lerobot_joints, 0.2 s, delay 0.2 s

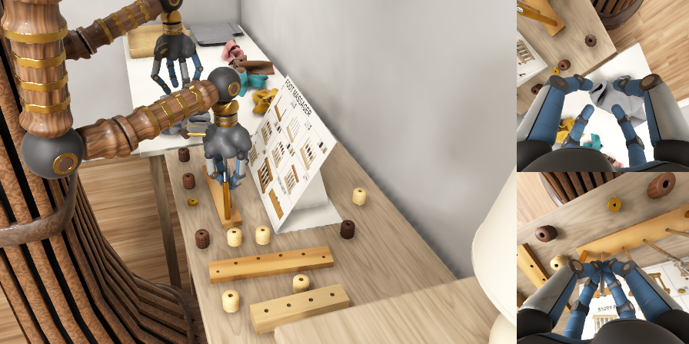R joints 9 -15 -37 108 -9 -97 2, 371 -14 106, 0 0 -100, 92 40 -1, 2, tips 0 -11 179, 10 0 179, 0 10 179, -11 0 179. L joints -10 -27 32 131 15 -108 -3, 307 407 214, 0 0 -100, -98 -21 0, 59, tips 0 39 179, 39 0 179, 0 -39 179, -39 0 179. Torso joints 627. Base. Camera 176 -1028 836, 22 80 -56, 96 -27 -2
{"right_j1.pos": 9.4, "right_j2.pos": -14.9, "right_j3.pos": -37.5, "right_j4.pos": 108.4, "right_j5.pos": -9.1, "right_j6.pos": -96.7, "right_j7.pos": 2.5, "right_grip.pos": 1, "right_thumb_x.pos": 0.0, "right_thumb_y.pos": -11.3, "right_thumb_z.pos": 178.8, "right_index_x.pos": 10.5, "right_index_y.pos": -0.1, "right_index_z.pos": 179.2, "right_middle_x.pos": -0.1, "right_middle_y.pos": 10.5, "right_middle_z.pos": 178.5, "right_ring_x.pos": -11.2, "right_ring_y.pos": -0.2, "right_ring_z.pos": 179.1, "left_j1.pos": -9.8, "left_j2.pos": -26.6, "left_j3.pos": 32.1, "left_j4.pos": 131.4, "left_j5.pos": 14.5, "left_j6.pos": -108.0, "left_j7.pos": -2.7, "left_grip.pos": 30, "left_thumb_x.pos": 0.0, "left_thumb_y.pos": 39.1, "left_thumb_z.pos": 178.8, "left_index_x.pos": 38.7, "left_index_y.pos": 0.0, "left_index_z.pos": 179.0, "left_middle_x.pos": 0.0, "left_middle_y.pos": -39.3, "left_middle_z.pos": 179.0, "left_ring_x.pos": -39.0, "left_ring_y.pos": 0.0, "left_ring_z.pos": 179.0, "t1.pos": 626.7, "forward.pos": 0.0, "left.pos": 0.0, "turn_left.pos": 0.0}

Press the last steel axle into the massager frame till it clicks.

{"right_j1.pos": 9.3, "right_j2.pos": -14.9, "right_j3.pos": -37.2, "right_j4.pos": 107.5, "right_j5.pos": -9.0, "right_j6.pos": -95.7, "right_j7.pos": 2.4, "right_grip.pos": 0, "right_thumb_x.pos": 0.0, "right_thumb_y.pos": 1.5, "right_thumb_z.pos": 171.9, "right_index_x.pos": -8.5, "right_index_y.pos": -1.6, "right_index_z.pos": 167.2, "right_middle_x.pos": -0.1, "right_middle_y.pos": -6.2, "right_middle_z.pos": 167.9, "right_ring_x.pos": 8.2, "right_ring_y.pos": -0.2, "right_ring_z.pos": 167.5, "left_j1.pos": -9.8, "left_j2.pos": -26.5, "left_j3.pos": 32.1, "left_j4.pos": 131.4, "left_j5.pos": 14.5, "left_j6.pos": -108.1, "left_j7.pos": -2.7, "left_grip.pos": 30, "left_thumb_x.pos": 0.0, "left_thumb_y.pos": 39.0, "left_thumb_z.pos": 179.5, "left_index_x.pos": 38.8, "left_index_y.pos": 0.0, "left_index_z.pos": 179.3, "left_middle_x.pos": 0.0, "left_middle_y.pos": -38.9, "left_middle_z.pos": 178.3, "left_ring_x.pos": -38.7, "left_ring_y.pos": 0.0, "left_ring_z.pos": 178.3, "t1.pos": 626.3, "forward.pos": -0.1, "left.pos": 0.0, "turn_left.pos": 0.0}
